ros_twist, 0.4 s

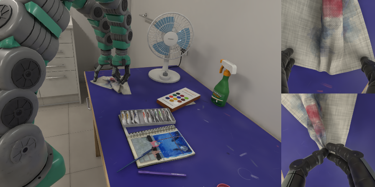R 644 -26 65, 0 0 -100, 87 -50 0, 0, tips 0 -7 146, 12 4 147, -12 4 146. L 691 132 15, 1 -1 -100, -93 37 -1, 126, tips 0 75 143, 12 -77 145, -12 -77 144. Camera -11 -615 498, 71 50 -50, 60 -80 7

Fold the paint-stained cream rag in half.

right_twist: {linear: {x: 0.000, y: 0.000, z: 0.000}, angular: {x: 0.00, y: 0.00, z: 0.00}}
right_gripper: {position: 0.000}
right_thumb: {thumb_x: 0.000, thumb_y: 0.000, thumb_z: 0.000}
right_index: {index_x: 0.000, index_y: 0.000, index_z: 0.000}
right_middle: {middle_x: 0.000, middle_y: 0.000, middle_z: 0.000}
left_twist: {linear: {x: 0.012, y: -0.008, z: -0.007}, angular: {x: 0.00, y: 0.00, z: -0.05}}
left_gripper: {position: 0.126}
left_thumb: {thumb_x: 0.000, thumb_y: -0.015, thumb_z: 0.010}
left_index: {index_x: 0.000, index_y: 0.028, index_z: 0.011}
left_middle: {middle_x: 0.000, middle_y: 0.030, middle_z: 0.015}
